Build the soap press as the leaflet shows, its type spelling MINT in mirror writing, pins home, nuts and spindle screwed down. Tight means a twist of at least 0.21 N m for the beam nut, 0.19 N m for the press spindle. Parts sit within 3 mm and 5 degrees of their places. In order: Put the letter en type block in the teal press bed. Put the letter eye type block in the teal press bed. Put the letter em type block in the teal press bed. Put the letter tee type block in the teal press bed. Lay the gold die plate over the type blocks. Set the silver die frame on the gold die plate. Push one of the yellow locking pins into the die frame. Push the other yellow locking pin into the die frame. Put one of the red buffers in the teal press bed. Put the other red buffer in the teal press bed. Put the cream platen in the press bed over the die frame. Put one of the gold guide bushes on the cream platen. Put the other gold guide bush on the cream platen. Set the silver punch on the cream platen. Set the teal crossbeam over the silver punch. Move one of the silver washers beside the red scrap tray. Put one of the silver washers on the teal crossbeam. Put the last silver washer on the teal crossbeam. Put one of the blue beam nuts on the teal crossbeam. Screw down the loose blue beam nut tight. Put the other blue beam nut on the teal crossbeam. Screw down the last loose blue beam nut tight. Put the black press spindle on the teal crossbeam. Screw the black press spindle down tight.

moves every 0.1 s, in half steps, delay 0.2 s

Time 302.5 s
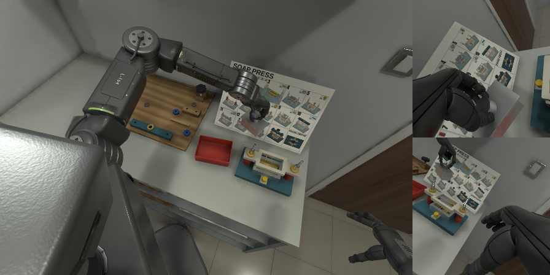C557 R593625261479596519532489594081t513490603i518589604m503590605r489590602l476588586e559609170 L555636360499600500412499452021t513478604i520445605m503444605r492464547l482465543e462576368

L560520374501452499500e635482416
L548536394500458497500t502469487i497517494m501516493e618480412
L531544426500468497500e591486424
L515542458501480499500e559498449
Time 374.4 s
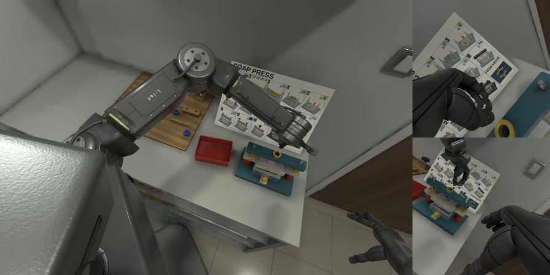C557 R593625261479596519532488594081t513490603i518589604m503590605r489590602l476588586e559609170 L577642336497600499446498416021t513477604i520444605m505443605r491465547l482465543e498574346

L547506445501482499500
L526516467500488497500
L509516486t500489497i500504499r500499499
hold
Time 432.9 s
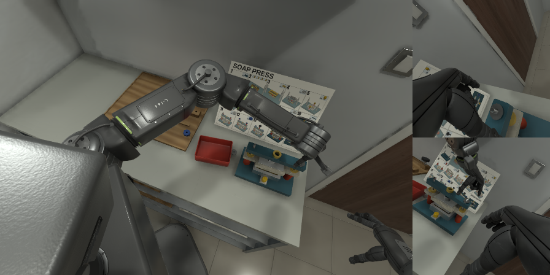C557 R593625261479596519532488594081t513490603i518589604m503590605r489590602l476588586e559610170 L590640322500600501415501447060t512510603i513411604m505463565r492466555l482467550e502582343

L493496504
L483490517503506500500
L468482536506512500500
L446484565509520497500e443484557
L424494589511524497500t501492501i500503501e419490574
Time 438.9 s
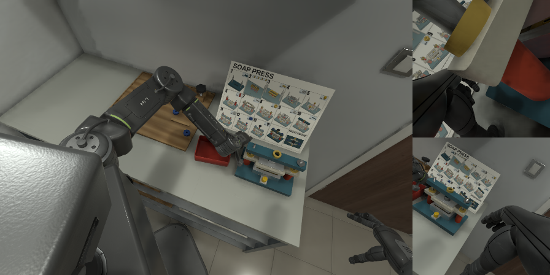C557 R593625261479596519532488594081t513490603i518589604m503590605r489590602l476588586e559610171 L548684360504597525420518443041t512498597i513425598m505463562r492466556l482467550e471604365

L518502516501534499500t500499500
L519502517500534497500
L519502517499534499500
L519502517499534499500
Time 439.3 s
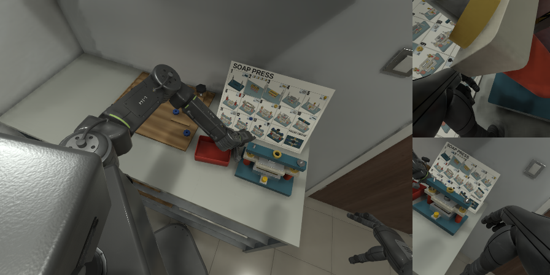C557 R593625261479596519532488594081t513490603i518589604m503590605r489590602l476588586e559610171 L551684363508597524411518458041t513498597i513425598m505463562r492466556l482467550e469603366

L518502516501534499500
L518502516501532499500
L517502515501530499500
L514502512500528497500t500499501
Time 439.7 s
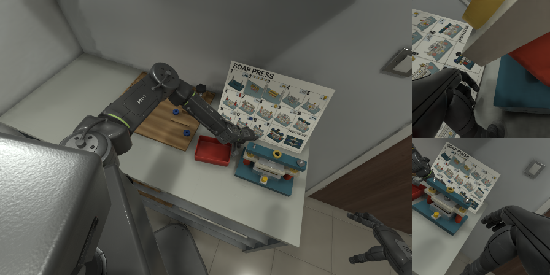C557 R593625261479596519532488594081t513490603i518589604m503590605r489590602l476588586e559610171 L555684365512597522405518474041t513497597i513425598m505463562r492466556l482467550e468602367

L510502510500522497500
hold
hold
Lt499500500
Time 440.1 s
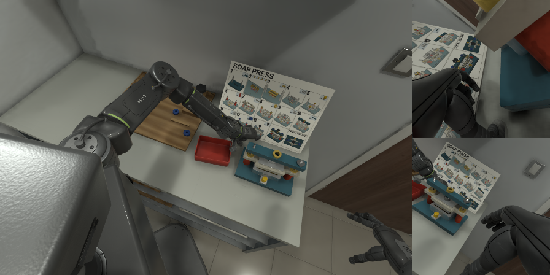C557 R593625261479596519532488594081t513490603i518589604m503590605r489590602l476588586e559610171 L557684367515597520403518487041t514497598i513425598m505463562r492466556l482467550e468601367

hold
Lt498500500
hold
L499496501500500500500
L499492501
L499486501
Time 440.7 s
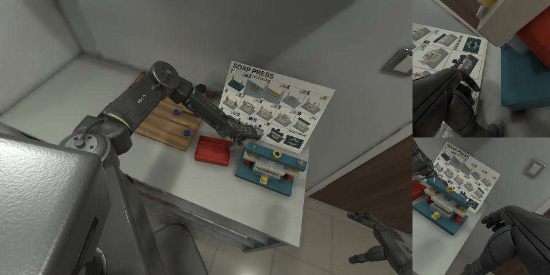C557 R593625261479596519532488594081t513490603i518589604m503590605r489590602l476588586e559610171 L557684367516597520402518489040t513497597i513425598m505463562r492466556l482467550e468601367

L497480500
L493482498499506501500t501500500
L489488497493516504500
L482496498490528510500t501495494i500506493
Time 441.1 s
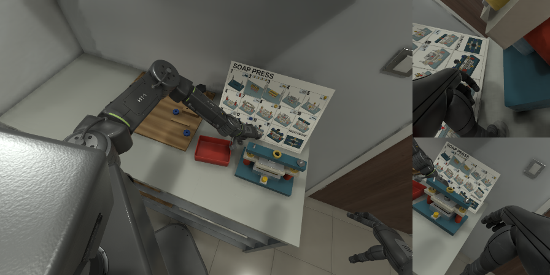C557 R593625261479596519532488594081t513490603i518589604m503590605r489590602l476588586e559610171 L557683367516597520402518489040t512497598i513425598m505463562r492466556l482467550e468599367

L476502498487536512500t501489493i500511493
L476504498486540514500t500497500i500502500l500500499
L477504499487538512500t500501500i500500499l501500500
L476506501488538514500t500498498i500501499l501500500e540462484
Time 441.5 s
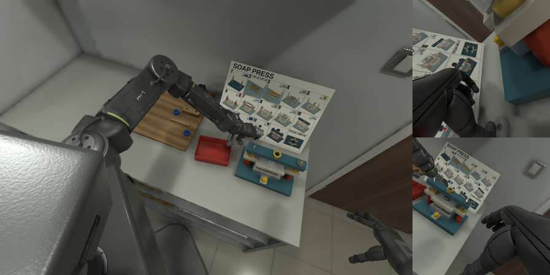C557 R593625261479596519532488594081t513490603i518589604m503590605r489590602l476588586e559610171 L555682367514598514401514499032t513492593i513431593m505463562r492466556l482467550e468595367

L476510501488536517500t500498496i500502497e531484487
L472516499490536518500t500497498i500503499
L473518501491532520500t500497499
L477516499495526515500t500497499i500503499r500500499
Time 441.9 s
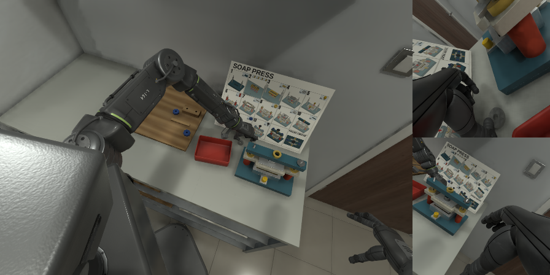C557 R593625261479596519532488594081t513490603i518589604m503590605r489590602l476588586e559610171 L552683366510599505402509520028t513489592i513433592m505463562r492466556l483467550e473589366

L486510500496518510500i500501500r500501500
Lt500498500i500503500
Lt500500501i500500501
Li500499500
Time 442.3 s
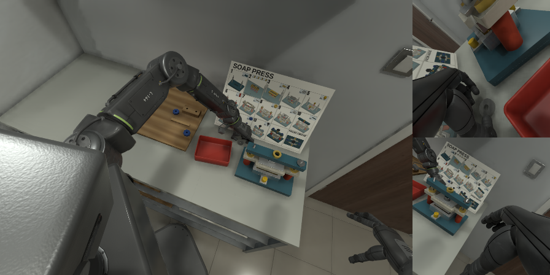C557 R593625261479596519532488594081t513490603i518589604m503590605r489590602l476588586e559610171 L548686366501600500406501534024t513486590i513436591m505463562r492466555l483467550e475590365

L499498499t500501500
Lr500499500
hold
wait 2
L499498499
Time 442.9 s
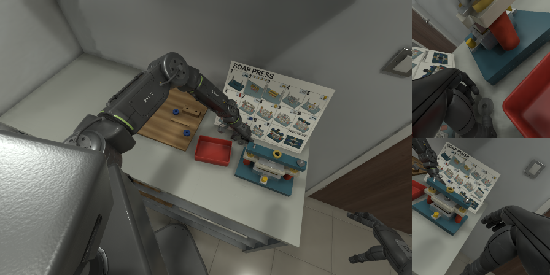C557 R593625261479596519532488594081t513490603i518589604m503590605r489590602l476588586e559610171 L548686366500600499407501536025t513486591i513435591m505463562r492466556l483467550e476590364

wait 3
L499502501
L500506503
L500508503
L500508503
L499506501
hold
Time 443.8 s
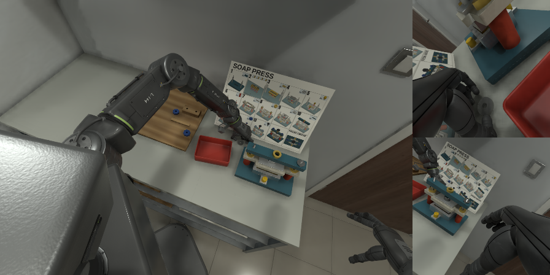C557 R593625261479596519532488594081t513490603i518589604m503590605r489590602l476588586e559610171 L548687367500600499407501536025t513486591i513435591m505463562r492466556l483467550e476591364

L499502499
L499502499
hold
hold
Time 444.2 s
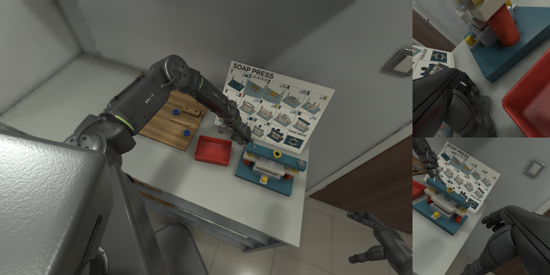C557 R593625261479596519532488594081t513490603i518589604m503590605r489590602l476588586e559610171 L549688367500600499407501536025t513486591i513435591m505463562r492466556l483467550e476592364

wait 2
L496500498
hold
L497502497
hold
L499502499
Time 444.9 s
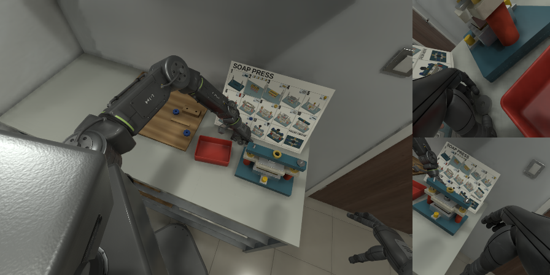C557 R593625261479596519532488594081t513490603i518589604m503590605r489590602l476588586e559610171 L549688367500600499407501536025t513486591i513435591m505463562r492466556l483467550e476592364

L499502499t500497500i500503500
Lt501491500i501509500
Li500505500
L497502500t500498499i500502499m500500499r500500499l500500499
Lt500499499i500502499m500500497r500500497l500500498
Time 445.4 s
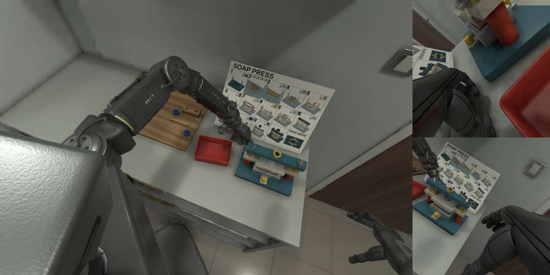C557 R593625261479596519532488594081t513490603i518589604m503590605r489590602l476588586e559610171 L549689367501600499407501536020t513483591i514438591m505463562r492466556l483467550e476593364

Lt500499499
Li500503500m500500497l500500498
Lt500497500i500503500m500500497r499500498l500500498
Lr499500498l500500498
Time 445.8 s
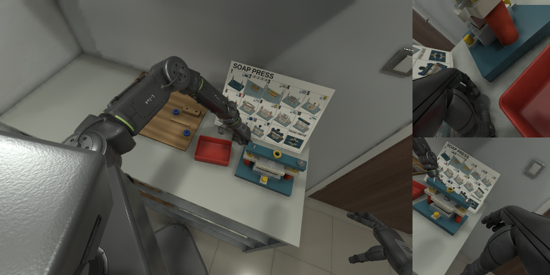C557 R593625261479596519532488594081t513490603i518589604m503590605r489590602l476588586e559610171 L549689367500600499407501536014t514479590i514442590m505463560r492466553l483467548e476593364

Lt501496500i501503500m500500497r500500498l500500498
Li501504499r500500498
Lm500500498r500499498l500499498
hold
